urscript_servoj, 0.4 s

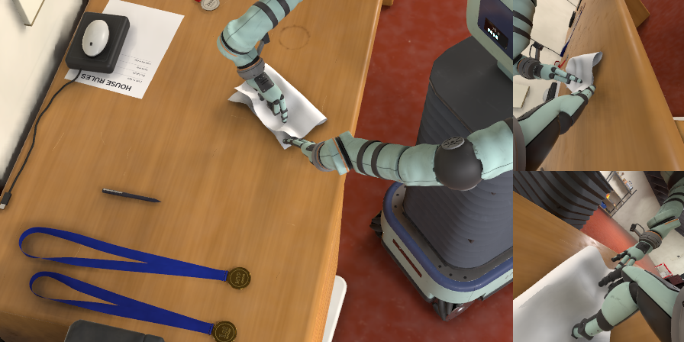R joints 36 53 -28 75 126 -98 -59, 469 -317 766, 0 0 -100, -14 99 0, 49, tips 14 -2 105, 13 82 105, 6 37 62. L joints 93 9 -113 66 92 -17 -13, 497 -134 751, 33 4 -94, 8 99 7, 25, tips 47 -87 63, 23 -120 81, 4 -129 85. Torso joints 228. Camera 953 576 2253, -21 -45 -87, -85 52 -6
servoj([0.6229, 0.9251, -0.4906, 1.3022, 2.2067, -1.7168, -1.0258]) # right
rq_move(100) # right
set_thumb([0.014, -0.002, 0.105]) # right
set_index([0.013, 0.082, 0.105]) # right
set_middle([0.006, 0.037, 0.062]) # right
servoj([1.6311, 0.1602, -1.9655, 1.1540, 1.6139, -0.2918, -0.2271]) # left
rq_move(175) # left
set_thumb([0.047, -0.087, 0.063]) # left
set_index([0.023, -0.120, 0.081]) # left
set_middle([0.004, -0.129, 0.085]) # left
set_torso([0.228])

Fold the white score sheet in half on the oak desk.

servoj([0.6215, 0.9225, -0.4904, 1.2976, 2.2053, -1.7152, -1.0293]) # right
rq_move(101) # right
set_thumb([0.015, -0.002, 0.105]) # right
set_index([0.012, 0.082, 0.105]) # right
servoj([1.6270, 0.2978, -1.9195, 1.3418, 1.3595, -0.3348, -0.0090]) # left
rq_move(174) # left
set_thumb([0.047, -0.087, 0.062]) # left
